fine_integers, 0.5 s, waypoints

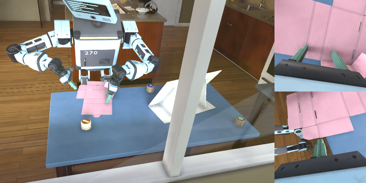R 361 -185 15, 8 55 -83, 99 -15 -1, 0. L 516 18 16, -5 -34 -94, -99 16 0, 80. Base. Camera 1790 -167 882, -81 25 -53, 24 97 8
36075,-18512,1548,-20401,-17430,-6207,0,51627,1806,1632,18539,-21738,3295,7972,0,0,0

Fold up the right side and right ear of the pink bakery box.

35998,-18081,-1410,-20332,-17373,-6274,6,51541,1650,1027,18511,-21703,3284,7996,4,2,0
